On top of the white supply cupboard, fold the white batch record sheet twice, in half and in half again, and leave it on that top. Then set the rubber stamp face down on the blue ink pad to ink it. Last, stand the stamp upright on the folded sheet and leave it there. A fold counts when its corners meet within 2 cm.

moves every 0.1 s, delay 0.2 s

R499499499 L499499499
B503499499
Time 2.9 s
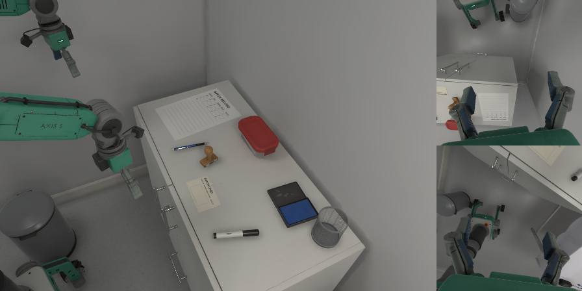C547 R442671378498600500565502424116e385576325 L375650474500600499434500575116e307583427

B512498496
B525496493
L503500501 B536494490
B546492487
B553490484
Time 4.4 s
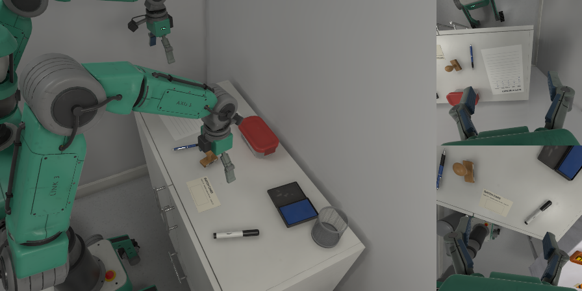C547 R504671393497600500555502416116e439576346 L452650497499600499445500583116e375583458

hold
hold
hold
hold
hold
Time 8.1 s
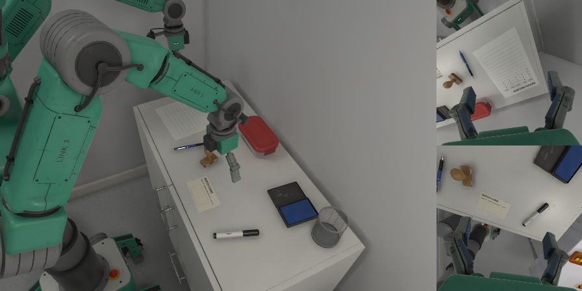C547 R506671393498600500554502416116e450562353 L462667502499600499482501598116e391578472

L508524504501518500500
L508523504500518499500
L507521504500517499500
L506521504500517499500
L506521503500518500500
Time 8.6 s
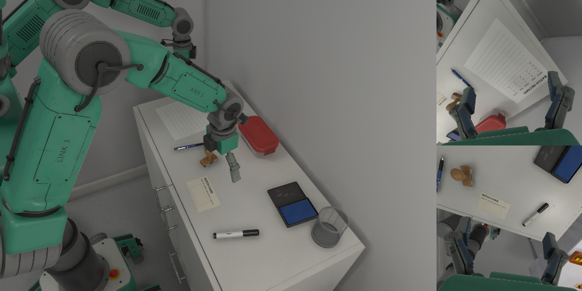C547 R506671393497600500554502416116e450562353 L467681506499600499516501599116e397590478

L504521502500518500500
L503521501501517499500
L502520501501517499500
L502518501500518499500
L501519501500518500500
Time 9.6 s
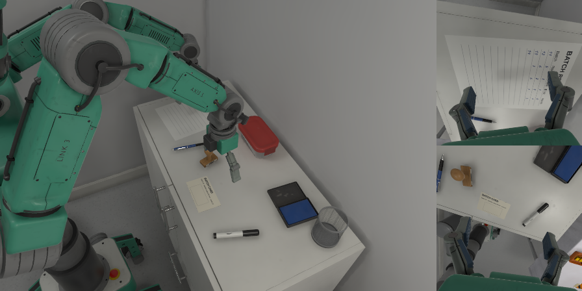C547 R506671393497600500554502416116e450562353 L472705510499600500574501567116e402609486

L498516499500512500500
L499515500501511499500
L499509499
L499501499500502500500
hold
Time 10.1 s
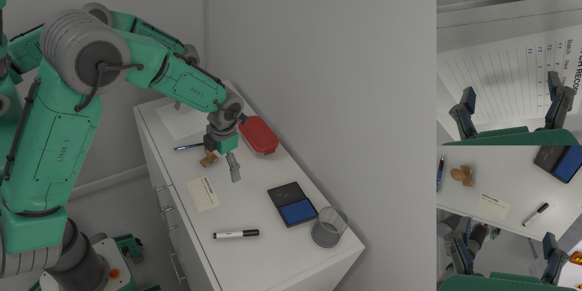C547 R506671393497600500554502416116e450562353 L472715510500600500587500549116e403616487

hold
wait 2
L498498498
L497497498
hold
hold
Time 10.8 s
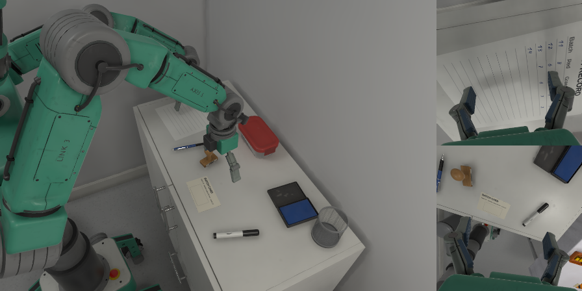C547 R506671393497600500554502416116e450562353 L472716510500600500588500547116e403616487

hold
L499501499
L499504499
L500506499
L500505500
L499503499
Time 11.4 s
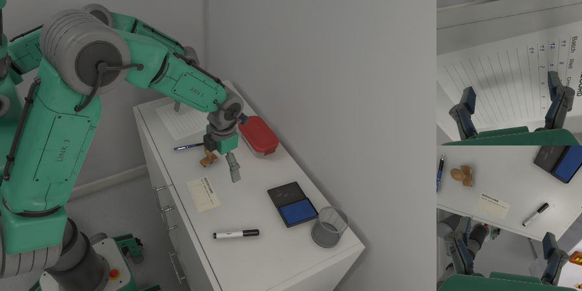C547 R506671393497600500554502416116e450562353 L472717510500600500588500547116e403617487

L499502499
L499502499
hold
L499499499
hold
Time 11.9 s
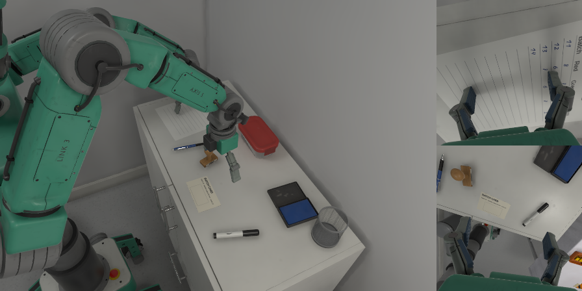C547 R506671393497600500554502416116e450562353 L472720510499600500588500547116e404619487

hold
L499500500
hold
L499500499
L499500499
hold
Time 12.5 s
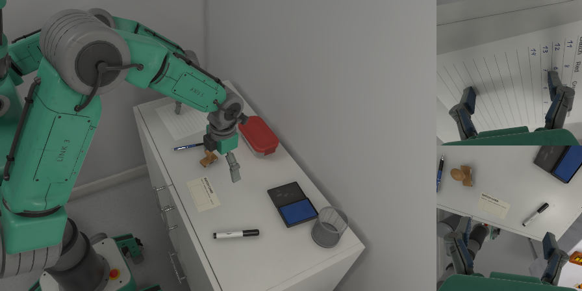C547 R506671393497600500554502416116e450562353 L472721510500600500588500547116e404620487

hold
L496500499
L493500500
L490500501
L487500501
L485500501500501500500
L484500501
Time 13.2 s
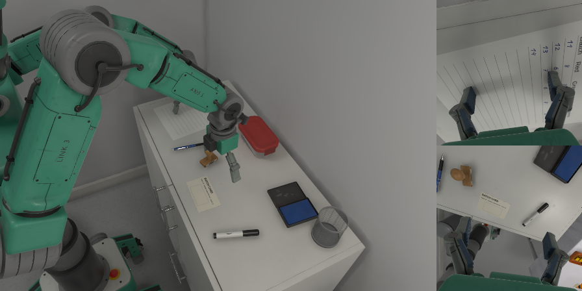C547 R506671393497600500554502416116e450562353 L470721510500600500588500547116e403618488

L484500501500501500500
L484500502
L486500502
L488500502
L492500500500501500500
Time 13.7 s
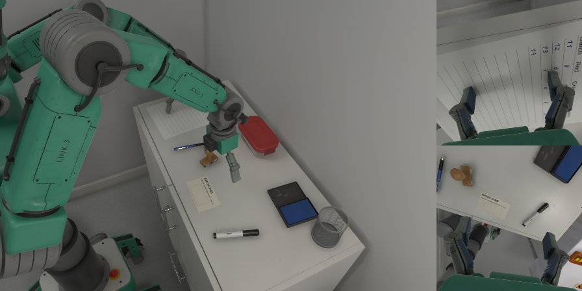C547 R506671393497600500554502416116e450562353 L462721511500600500589500546116e399613491

hold
hold
hold
L494499500
L488499501
L484499501
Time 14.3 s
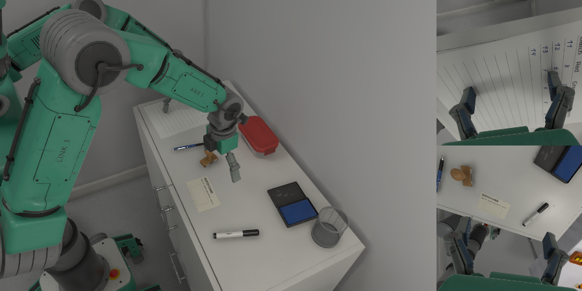C547 R506671393497600500554502416116e450562353 L460721511500600500589500545116e398611492

L483499501500501500500
L483499502
L483500503500501500500
L483500502
L483500501500501500500
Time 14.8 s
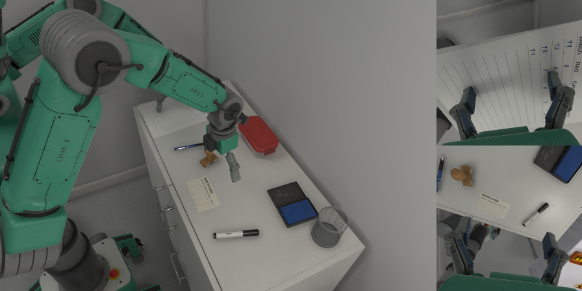C547 R506671393497600500554502416116e450562353 L452721512500600500590500544116e394607494

L483500502
L483500502500501500500
L484500501
L485500501
L487500501500501500500
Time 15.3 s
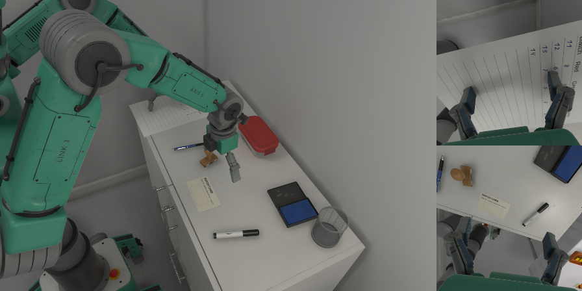C547 R506671393497600500554502416116e450562353 L443721514500600500590500543116e389603497

L489500501
L491500501
L493500500
L496500500
L498500499
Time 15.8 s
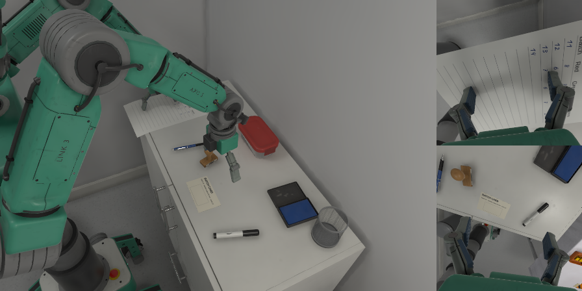C547 R506671393497600500554502416116e450562353 L437721515500600500591500542116e386600498

hold
hold
L498492499501500499500
L498484499501500497500
L498480497502500496500
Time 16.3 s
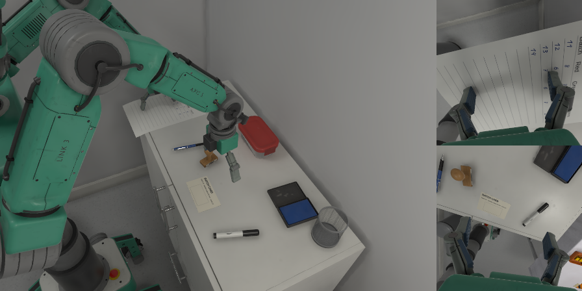C547 R506671393497600500554502416116e450562353 L436720515500600500591500542116e386600498

L497481495502500496500
L495482493504500493500
L491483491506500489500
L485484486506500487500
L482485482506500486500
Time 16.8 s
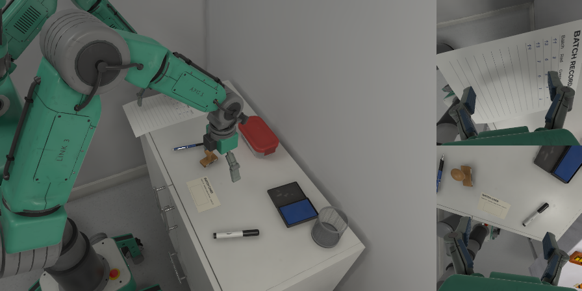C547 R506671393497600500554501416116e450562353 L434711513511599506590488542116e382590495

L482488481507500486500
L482492481507500487500
L483496482506500487500
L483498483506500486500
L481501484506500486500
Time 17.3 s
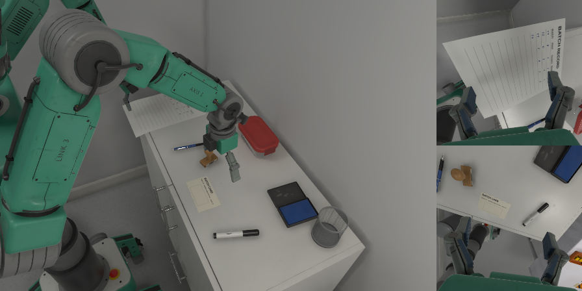C547 R506671393497600500554501416116e450562353 L424706504535592518583460539116e387576474

L481503485507500486500e523519489
L484504487507500486500e517523505
L487505490507500486494
L490509492507500486500
L493514493507501486488
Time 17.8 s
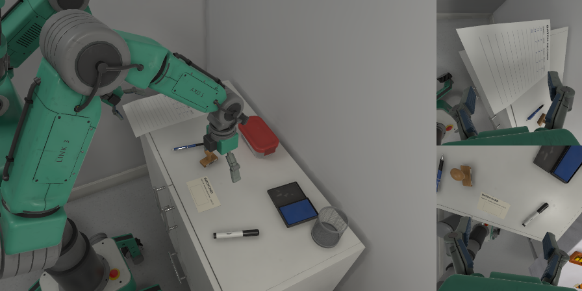C547 R506671393497600500554502416116e450562353 L415707496558577529569436532116e400583464

L495516495507501485500
L497516497506500485481
L498513498505500488500
L499510499504500491489
L500507499504500492500
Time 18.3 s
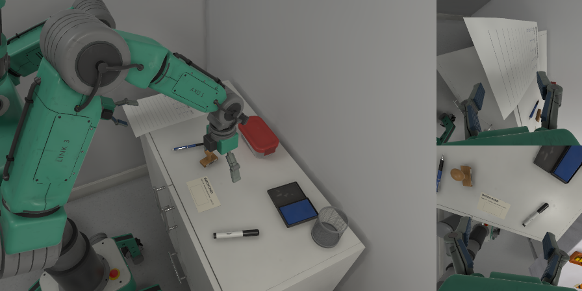C547 R506671393497600500554502416116e450562353 L412715493575555537551417522093e409608473

L501505500503500493500
L500503500502500496500
L500500499501500498500
hold
hold
